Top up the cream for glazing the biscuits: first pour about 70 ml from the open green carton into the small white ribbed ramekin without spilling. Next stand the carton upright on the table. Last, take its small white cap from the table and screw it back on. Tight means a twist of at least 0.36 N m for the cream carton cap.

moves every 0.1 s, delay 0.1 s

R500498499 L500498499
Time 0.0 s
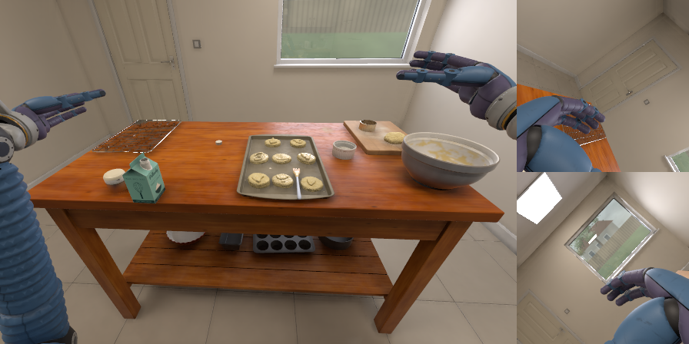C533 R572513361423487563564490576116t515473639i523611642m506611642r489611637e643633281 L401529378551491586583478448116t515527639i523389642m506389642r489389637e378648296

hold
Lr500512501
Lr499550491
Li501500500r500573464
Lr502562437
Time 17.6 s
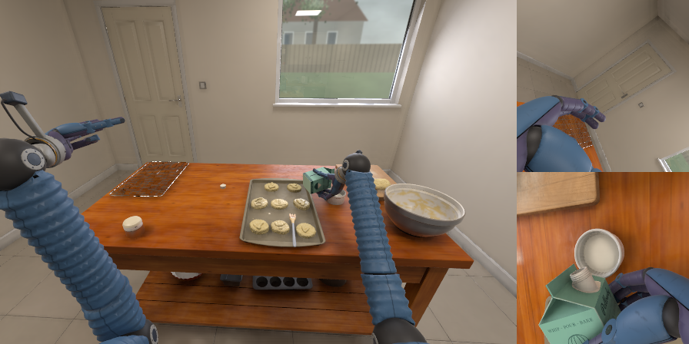C526 R569614459448526581533594491074t515498644i523587643m506587643r489588638e587649319 L406535391550491586583478449116t515527639i524389642m506389642r491469571e426654321

R500497498
hold
hold
hold
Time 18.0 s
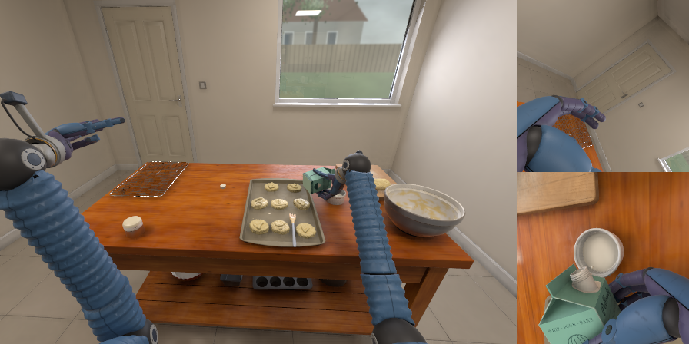C526 R569613459448526581533594492074t515498644i523587643m506587643r489588638e586649319 L406535391550491586583478449116t515527639i524389642m506389642r491469571e426654321

hold
hold
hold
hold
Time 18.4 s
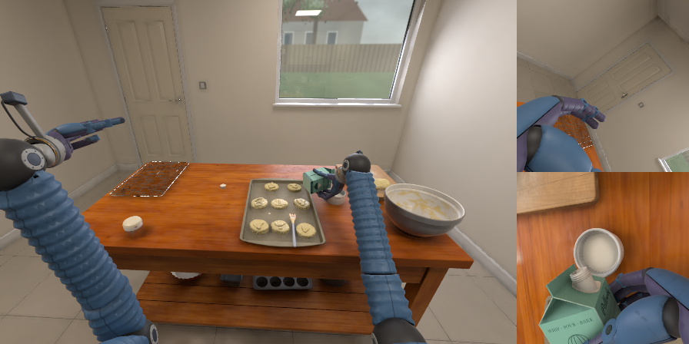C526 R569613459448526581533594492074t515498644i523587643m506587643r489588638e586649319 L406535391550491586583478449116t515527639i524389642m506389642r491469571e426654321

hold
hold
R500498499500500502500
R501498499499500503500
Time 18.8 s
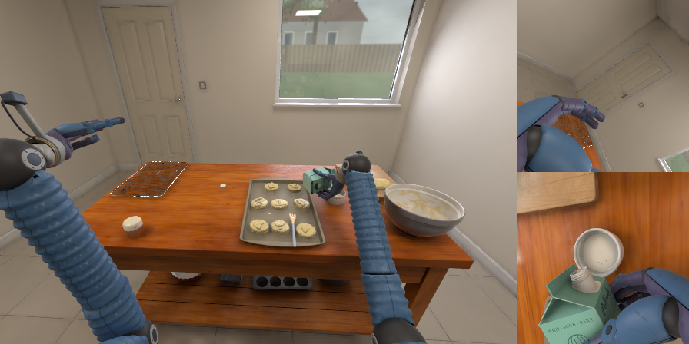C526 R569613459448525581533594492074t515498644i523587643m506587643r489588638e586649319 L406535391550491586583478449116t515527639i524389642m506389642r491469571e426654321

R501499499499500503500e501499501
R501498499499500503500
hold
R501497499500500501500
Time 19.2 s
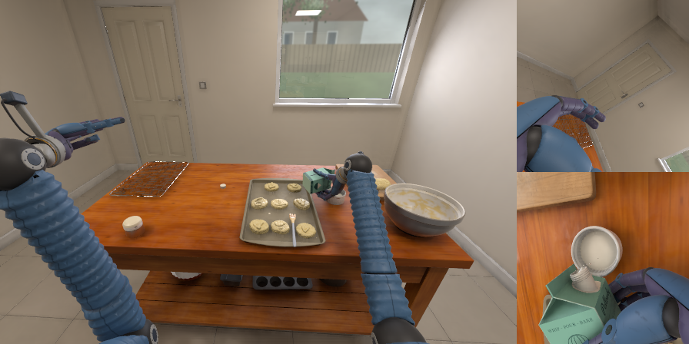C526 R569614459446524581528595490074t515498644i523587643m506587643r489588638e586649319 L406535391550491586583478449116t515527639i524389642m506389642r491469571e426654321

hold
hold
hold
hold
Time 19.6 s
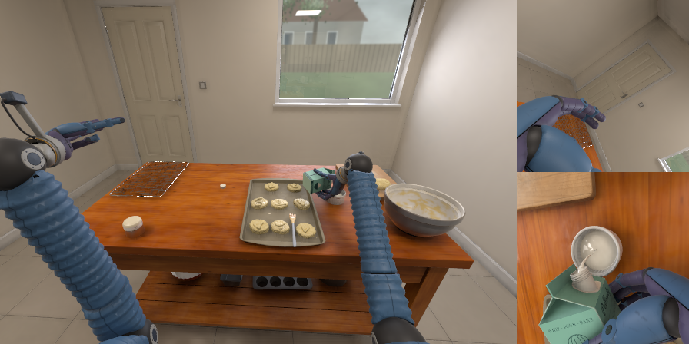C526 R569614459446524581528595490074t515498644i523587643m506587643r489588638e586649319 L406535391550491586583478449116t515527639i524389642m506389642r491469571e426654322

hold
hold
hold
hold
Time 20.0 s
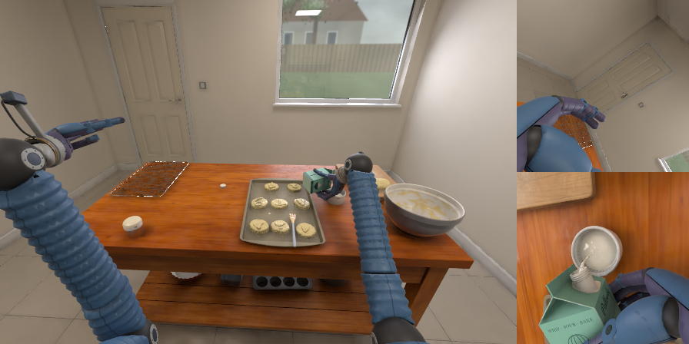C526 R569614459446524581528595490074t515498644i523587643m506587643r489588638e586649319 L406535391550491586583478449116t515527639i524389642m506389642r491469571e426654322

hold
hold
R500498499500500501500
R501499499500500503500
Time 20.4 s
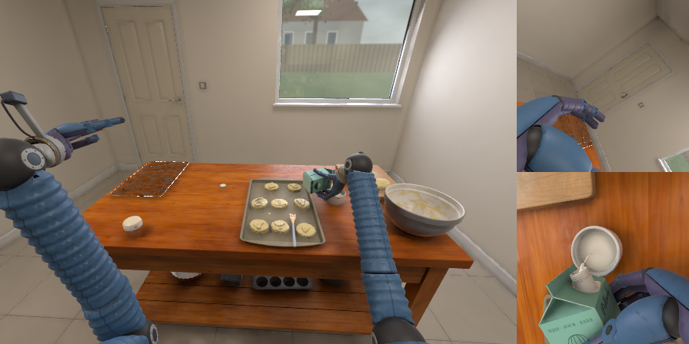C526 R569614459446524581528595490074t515498644i523587643m506587643r489588638e586649319 L406535391550491586583478449116t515527639i524389642m506389642r491469571e426654322

R501499499499500503500
R501499498499500503500
hold
hold
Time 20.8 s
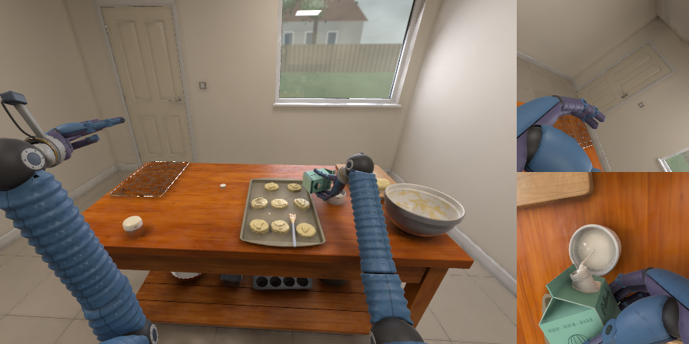C526 R569614459445523581524596489074t515498644i523587643m506587643r489588638e585649319 L406535391550491586583478449116t515527639i524389642m506389642r491469571e426654321

hold
hold
hold
hold
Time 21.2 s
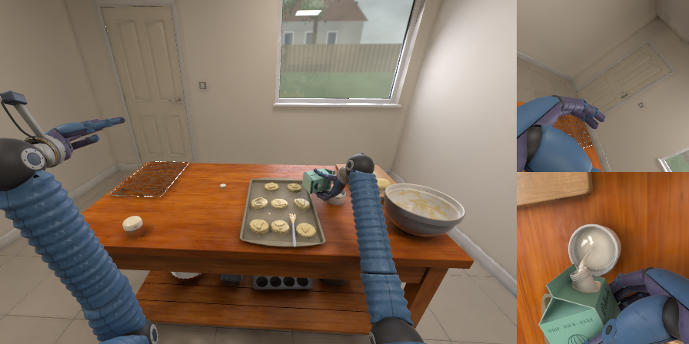C526 R569614459445523581524596489074t515498644i523587643m506587643r489588638e585649319 L406535391550491586583478449116t515527639i524389642m506389642r491469571e426654322

hold
hold
hold
hold
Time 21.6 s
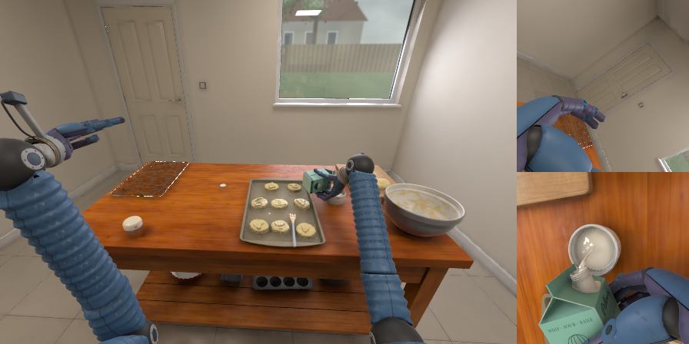C526 R569614459445523581524596489074t515498644i523587643m506587643r489588638e585649319 L406535391550491586583478449116t515527639i524389642m506389642r491469571e426654322

hold
R500498499500500501500
R501498499500500502500
R501499499499500503500
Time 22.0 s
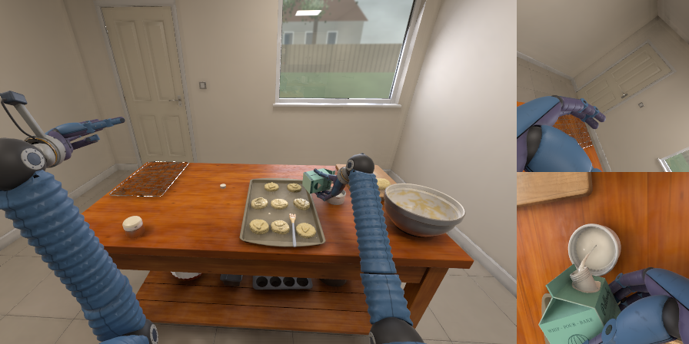C526 R569614459445522581523597489074t515498644i523587643m506587643r489588638e585649319 L406535391550491586583478449116t515527639i524389642m506389642r491469571e426654322

R501499499499500503500
hold
hold
hold
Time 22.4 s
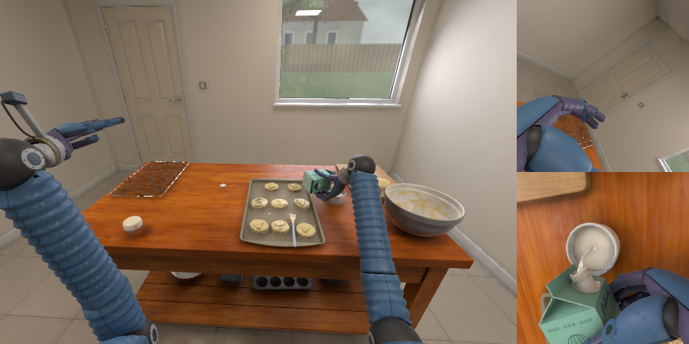C526 R569614459444522580520597488074t515498644i523587643m506587643r489588638e584649319 L406535391550491586583478449116t515527639i524389642m506389642r491469571e426654321

hold
R500498499
hold
hold
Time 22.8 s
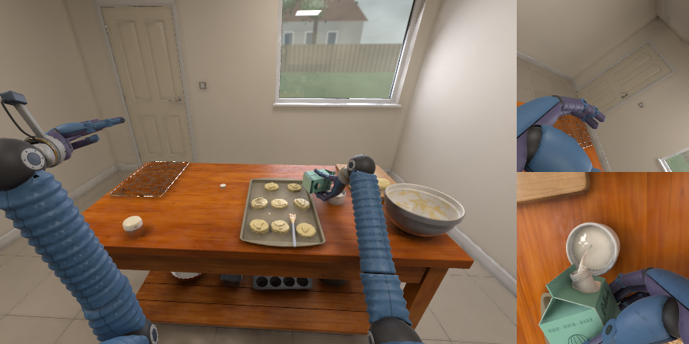C526 R569615459444522580520597488074t515498644i523587643m506587643r489588638e584649319 L406535391550491586583478449116t515527639i524389642m506389642r491469571e426654322

hold
hold
hold
hold
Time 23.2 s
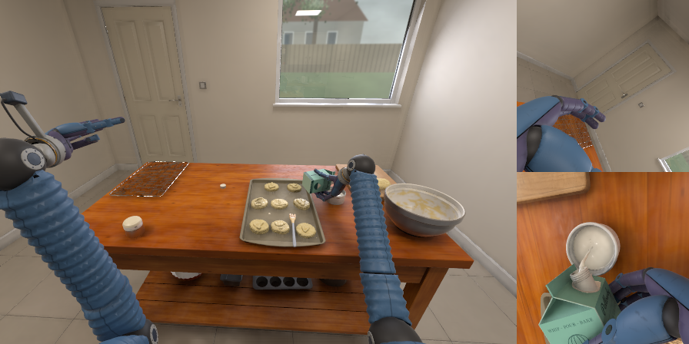C526 R569615459444522580520597488074t515498644i523587643m506587643r489588638e584649319 L406535391550491586583478449116t515527639i524389642m506389642r491469571e426654322

hold
hold
hold
hold
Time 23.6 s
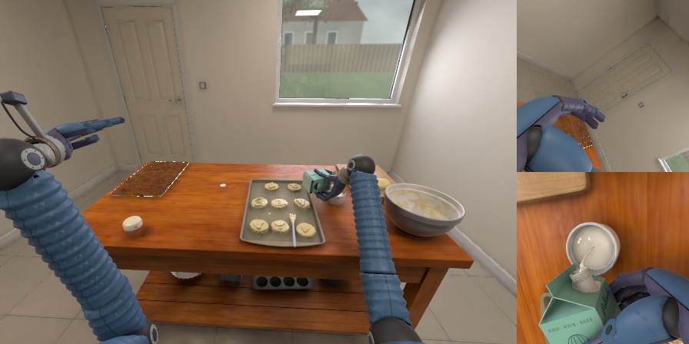C526 R569615459444522580520597488074t515498644i523587643m506587643r489588638e584649319 L406535391550491586583478449116t515527639i524389642m506389642r491469571e426654322

R500498499500500501500
R500498499500500502500
R501499498499500502500
R501499498499500502500
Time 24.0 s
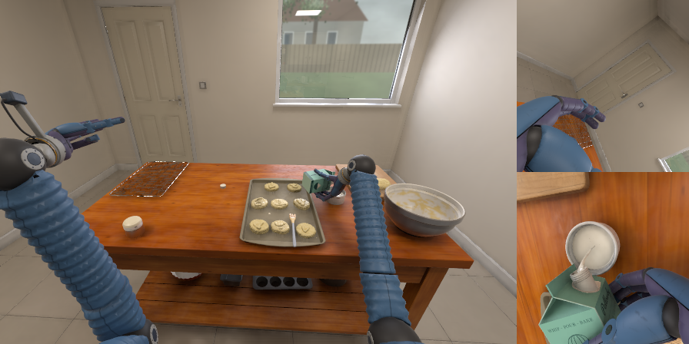C526 R569615459444521580518597487074t515498644i523587643m506587643r489588638e584649319 L406535391550491586583478449116t515527639i524389642m506389642r491469571e426654322

hold
hold
hold
hold
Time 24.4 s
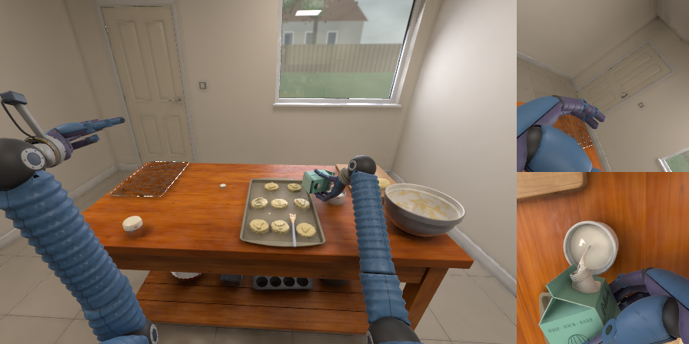C526 R569615459444521580517598487074t515498644i523587643m506587643r489588638e583649319 L406535391550491586583478449116t515527639i524389642m506389642r491469571e426654322

hold
hold
hold
hold
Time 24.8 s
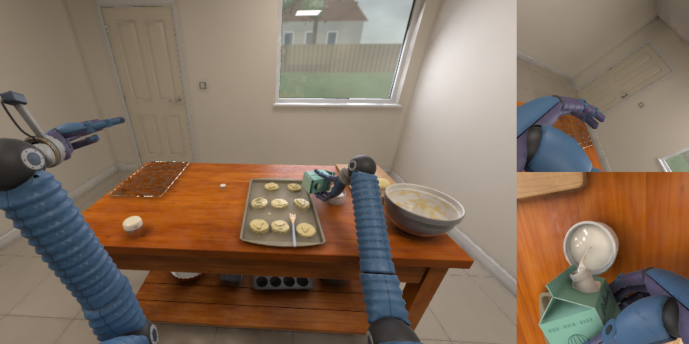C526 R569615459444521580517598487074t515498644i523587643m506587643r489588638e583649319 L406535391550491586583478449116t515527639i524389642m506389642r491469571e426654322

hold
hold
hold
hold
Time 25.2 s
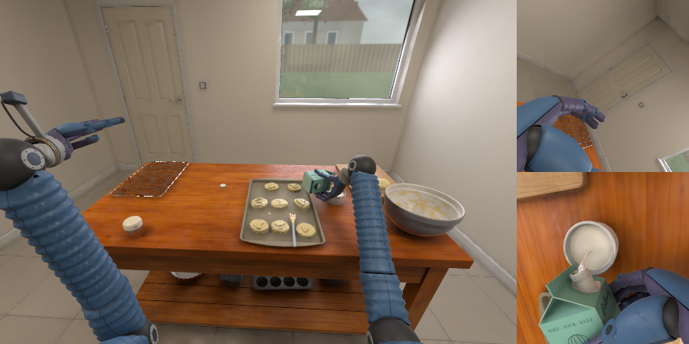C526 R569615459444521580517598487074t515498644i523587643m506587643r489588638e583649319 L406535391550491586583478449116t515527639i524389642m506389642r491469571e426654322

R501498499500500501500
hold
hold
hold
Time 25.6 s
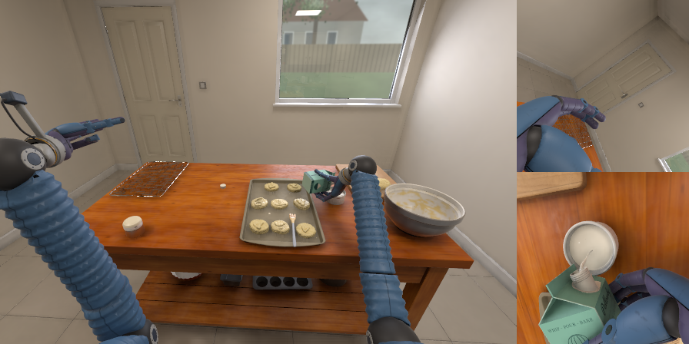C526 R569615459444520580516598486074t515498644i523587643m506587643r489588638e583649319 L406535391550491586583478449116t515527639i524389642m506389642r491469571e426654322

R500498499500500501500
hold
hold
hold
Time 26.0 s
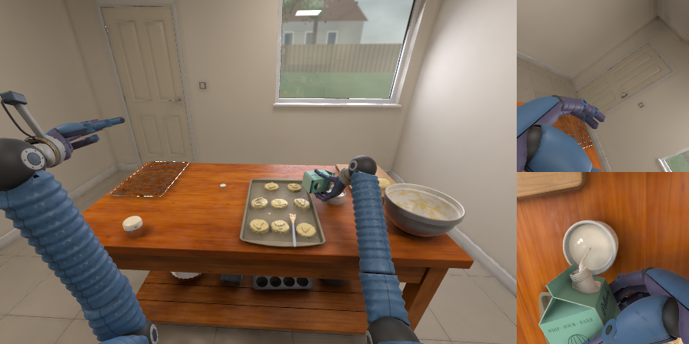C526 R569615459443520580515598486074t515498644i523587643m506587643r489588638e583649319 L406535391550491586583478449116t515527639i524389642m506389642r491469571e426654322

hold
R501497499501500498500
R500496499502500495500
R499494498503500490500
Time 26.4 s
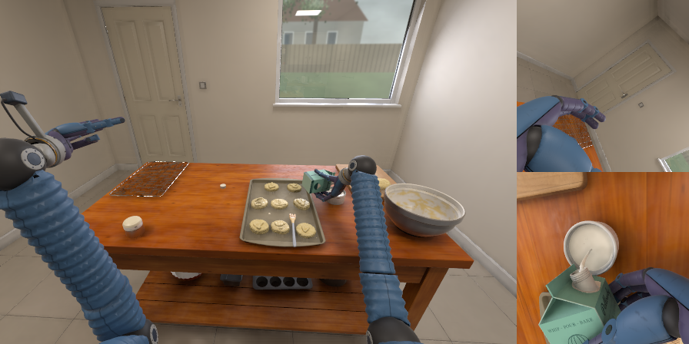C526 R569615459444521580517598487074t515498644i523587643m506587643r489588638e583649319 L406535391550491586583478449116t515527639i524389642m506389642r491469571e426654322

R499493498504500486500
R499493498505500485500
R499494498505500485500
R500496499504500488500e511499498
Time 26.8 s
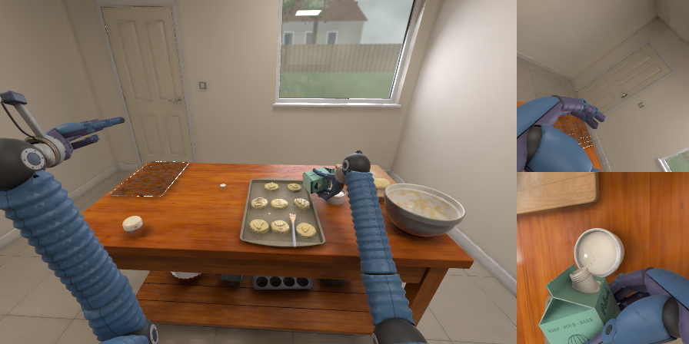C526 R569613459448526581536593493074t515498644i523587643m506586643r489588638e587649319 L406535391550491586583478449116t515527639i524389642m506389642r491469571e426654322

R501496499503500492500e509498499
hold
hold
hold
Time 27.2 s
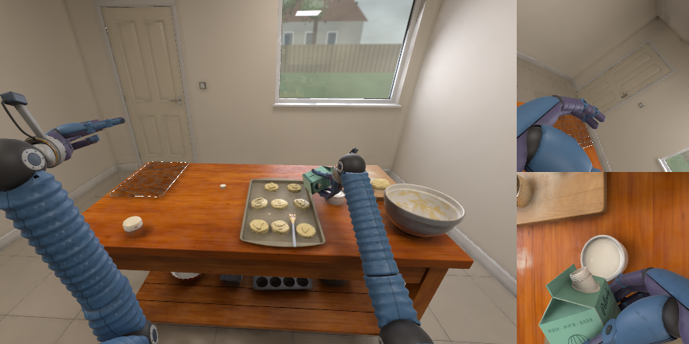C526 R569613459451529582545589496074t515498644i523587643m506586643r489588638e590649318 L406535391550491586583478449116t515527639i524389642m506389642r491469571e426654321

hold
hold
hold
hold
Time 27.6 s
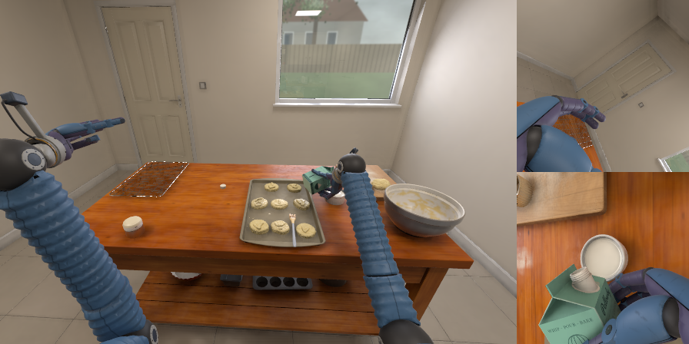C526 R569613459451529582545589496074t515498644i523587643m506586643r489588638e590649318 L406535391550491586583478449116t515527639i524389642m506389642r491469571e426654321

hold
hold
hold
R499497498500500498500 L502500501500501501500t500499500i500501500m500501500e494505494
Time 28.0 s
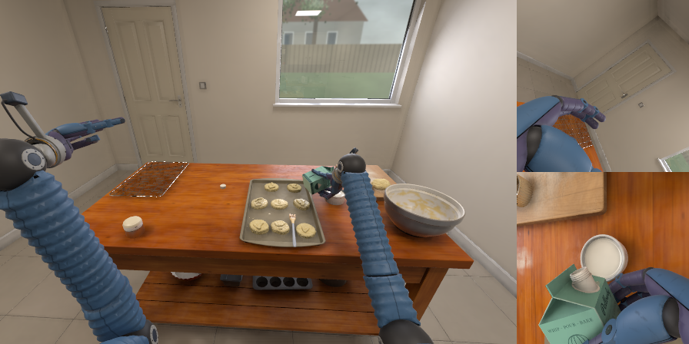C526 R569613459451529582545589496074t515498644i523587643m506586643r489588638e590649318 L406535391550491586583478449116t515527639i524389642m506389642r491469571e426654321

R497497498501501496500 L503502504500502503500t500496502i500504500m500504500e483507489
R494495498502501494500 L505507510500504506500t500493503i500507500m500508500e473510483
R492494497503500491500 L507511516499506508500t500491502i500510500m500510500e475510483
R489493496504500487500 L510515522499508511500t500490501i500511500m500511500e480509484
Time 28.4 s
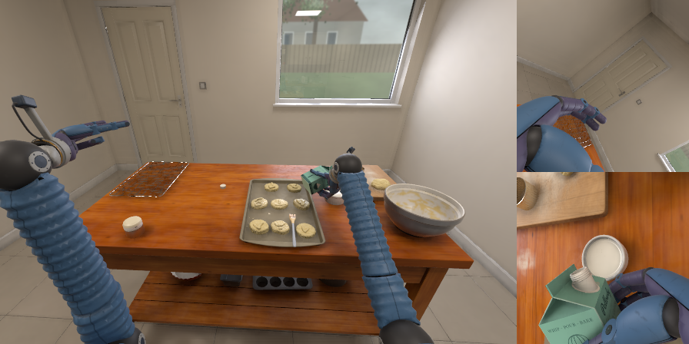C526 R567612458454531583551586497074t515498644i523587643m506586643r489588638e590649318 L407538395554495584582483446112t515522641i524395642m506395642r491469571e419656318

R487492495505500485500 L513518527499510513500t500492502i500511500m500510500e482507486
R485492495505500483500 L515520529498511515500t500490500i500510500m500511500
R484492494505500483500 L515521530498511515500t500489500i500510500m500511500
R480492493506499483500 L516520531499511515500t500488500i500511500m500511500
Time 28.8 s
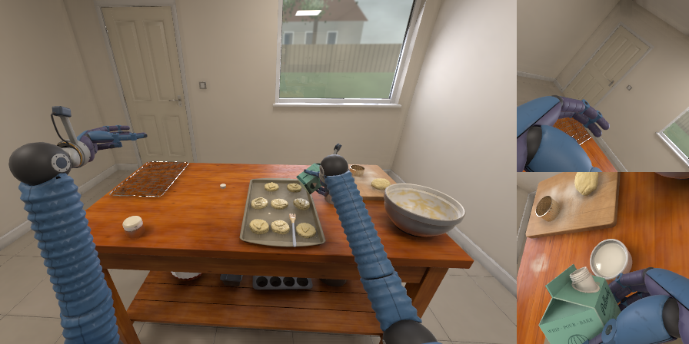C526 R562610457461535585569572502074t515498644i523587643m506586643r489588638e593649318 L413547406565509575576497435085t515509642i524409642m506409642r491469571e410658312

R475493492507497483500e505499499 L516521531499511515500i500511500m500511500
R468494491507495484500e503500499 L516521531498512516500i500511500m500511500
R461495489508494485500e500501498 L516520531498512516500t500494499i500505500m500505500
R454497486508492487500e496504497 L516520531498511515500t500495500i500504500m500504500
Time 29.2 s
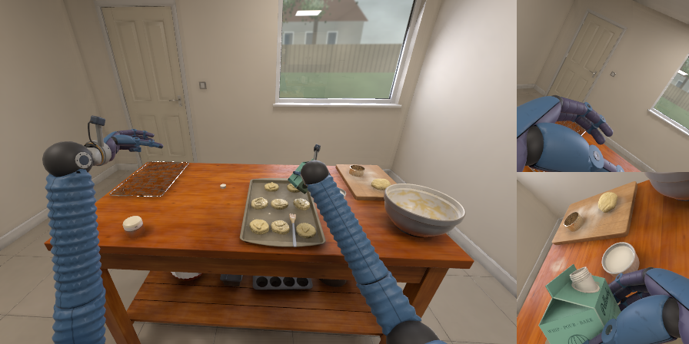C526 R550608454466536587584553512074t514498644i523587643m506586643r489588638e595648317 L420558419573526563563510423063t515501643i524423642m506423642r491469571e402657310

R451498485507490490500e494505497 L517520531499511515500t500495501
R450500485507489491500e492505498 L518520532499511516500t500496500
R449499486507489491500e492504499 L518520532498511516500t500499500
R450499486507489491500e491503500 L518520531498511515500t500495501i500503499m500503499r500500499
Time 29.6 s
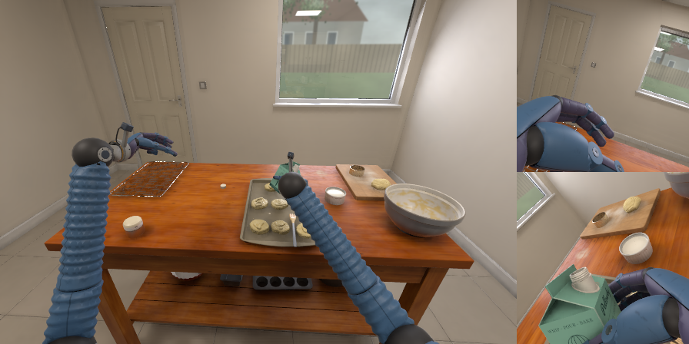C526 R529608448459532585589536528074t514498644i523587643m506586643r489588638e593650316 L427568432574544550546521414055t515495643i524425642m506425642r491469571e394651313

R450499485507489492500e491502501 L518520531499511515500t500499500i500501500m501500500r500500499
R450499485507489492500e491501501 L518519532499511516500t500497501i500501500m500501500
R450498486507489492500e489499503 L518519532498511516500t499500500i500498501m500498501r500500501
R450498486506489492500e488498504 L518519531498511516500i500499500m500499500
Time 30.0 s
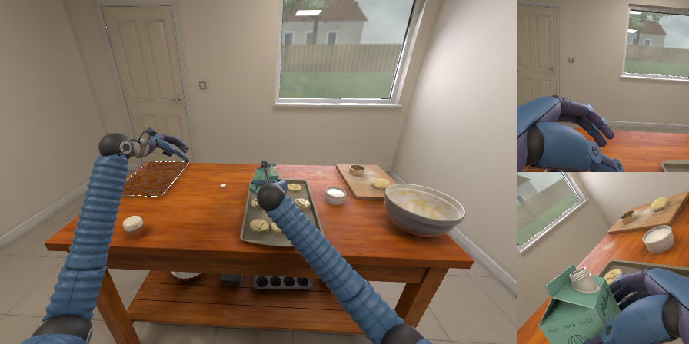C526 R507609443451530581587521545074t514498644i523587643m506586643r489588638e590651316 L434579445570561537526526407051t515492644i524426642m506426642r491469570e390643319

R450499486506489491500e488497505 L519520531499511516500
R450499486507489491500e488496506 L519520531499511516500
R451499486507489492500e487496507 L520520531499511515500
R453501486506490492500e487497506 L519520531498511515500
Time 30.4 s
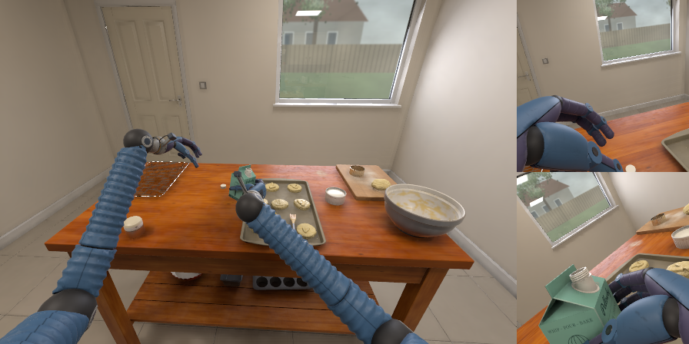C526 R485609437442530576581505559074t514498644i523587643m506586643r489588638e585650318 L441590458559577524504527404052t514492644i524425642m506425642r491468571e391633327

R456506487506491493500e487498504 L519520530498511516500e522477526
R463513489505492494500e489501501 L519519529499511516500e525477525
R471519491504493496500e491504497 L520521527499511516500e524476524
R478523493503495497500e493506495 L518521526499511516500
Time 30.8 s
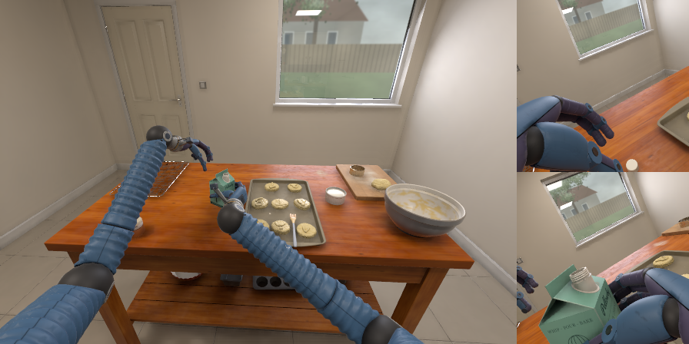C526 R467614432437531571573493568074t514498644i523586643m506586643r489588638e580649320 L447600471544589513483523404052t514492644i524425642m506425642r491468571e398623337

R484524494502497498500e493507494 L518521525499511516500
R490521495501498499500e495507494 L516522525499510516500
R494515497501499499500e497505496 L516522524499510516500
R498510498 L516521522499511515500
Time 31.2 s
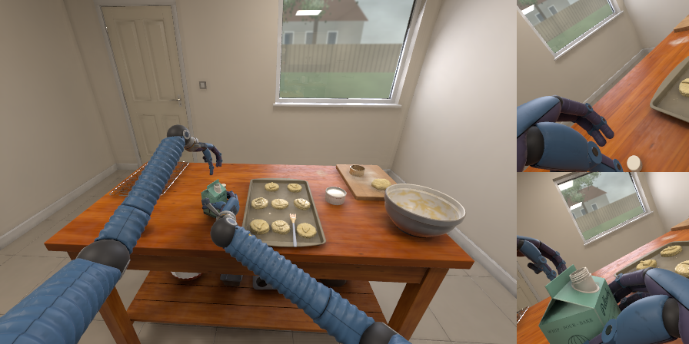C526 R460624430434531569569489571074t514498644i523586643m506586643r489588638e578652317 L453611481524597505463514408052t514492644i524425642m506425642r491468571e407612346

R500508498 L516520520499511514500
R500507498 L513517517499509513500
R500505499 L511513514500507511500
R500502499 L508508509500504507500
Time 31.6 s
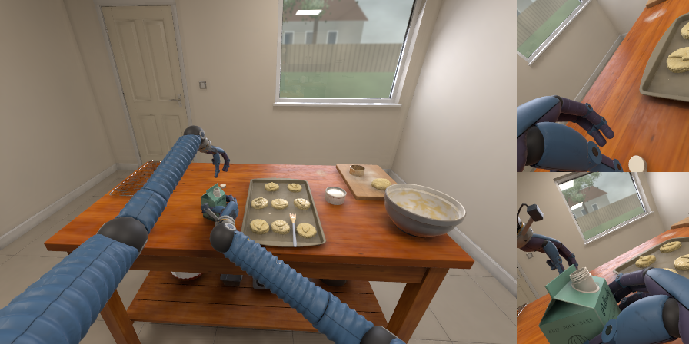C526 R459628430435531569569488571074t514498644i523586643m506586643r489588638e577654315 L457620490506600500448503414052t514492644i524425642m506425642r491468571e418600353

L504504505500502504500
L502501501500501502500
hold
hold
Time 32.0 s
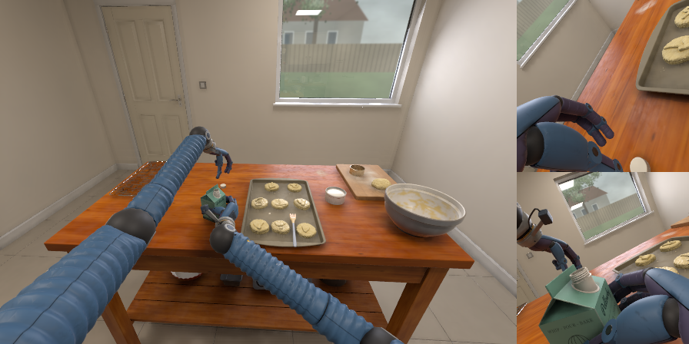C526 R459629430435531569569488571074t514498644i523586643m506586643r489588638e576654315 L459623492500600500446500416052t514492644i524425642m506425642r491468571e423595356

hold
hold
L501497498
R501498499 L502495497
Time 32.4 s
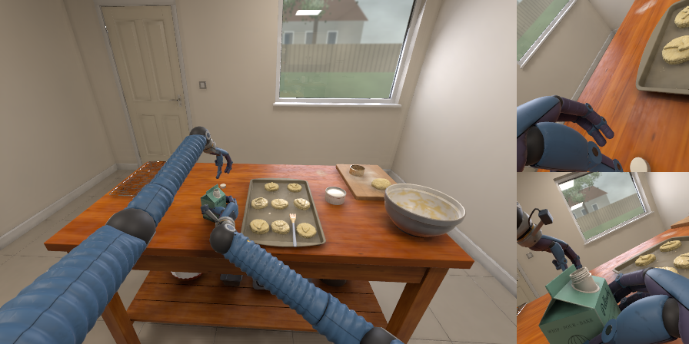C526 R459629430435531569569488571074t514498644i523586643m506586643r489588638e577654315 L459623492500600500446500416052t514492644i524425642m506425642r491468571e423595356

hold
hold
hold
hold
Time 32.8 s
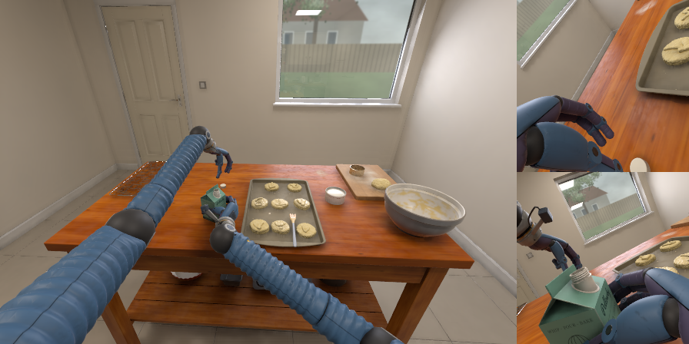C526 R459629430435531569569488571074t514498644i523586643m506586643r489588638e577654315 L459622492500600500446500416052t514492644i524425642m506425642r491468571e423595356

hold
hold
hold
hold
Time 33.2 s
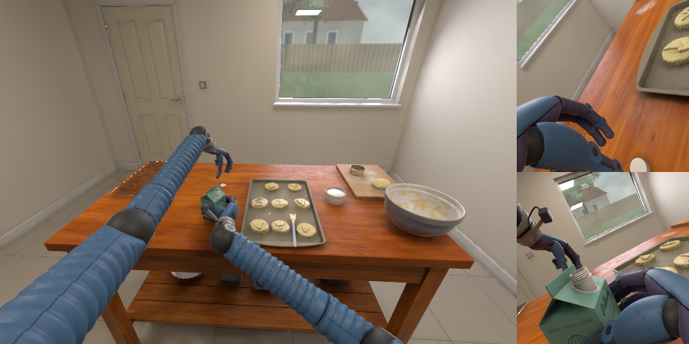C526 R459629430435531569569488571074t514498644i523586643m506586643r489588638e577654315 L459622492500600500446500416052t514492644i524425642m506425642r491468571e423595356

hold
hold
hold
hold
